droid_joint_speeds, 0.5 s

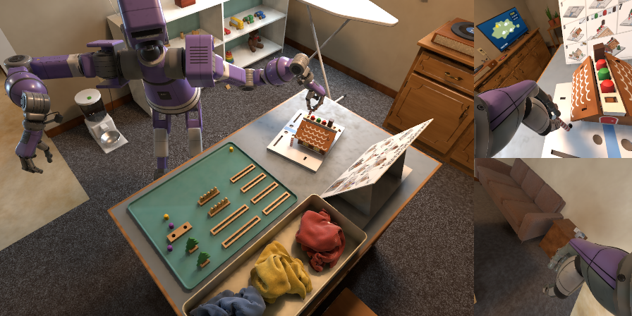R joints 140 86 -105 127 -119 79 -112, 458 -367 1002, 0 0 -100, 90 -43 0, 34, tips 15 22 125, 24 71 126, 6 71 125, -10 40 66. L joints -11 32 91 108 39 -97 30, 73 676 926, 9 -9 -99, -6 -99 9, 3, tips 15 -36 124, 24 -54 126, 6 -53 125, -10 -43 56. Torso joints 399. Base. Camera 1143 317 1816, -65 1 -76, 1 100 -1

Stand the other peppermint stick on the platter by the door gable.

[0.00, 0.00, 0.00, 0.00, 0.00, 0.00, 0.00, 0.65, 0.000, 0.000, 0.000, 0.000, 0.000, 0.000, 0.000, 0.000, 0.000, 0.000, 0.000, 0.000, 0.02, -0.01, -0.03, -0.02, -0.02, 0.04, 0.00, 1.00, 0.000, 0.000, 0.000, 0.000, 0.000, 0.000, 0.000, 0.000, 0.000, 0.000, 0.000, 0.000, 0.000, 0.000, 0.000, 0.000]
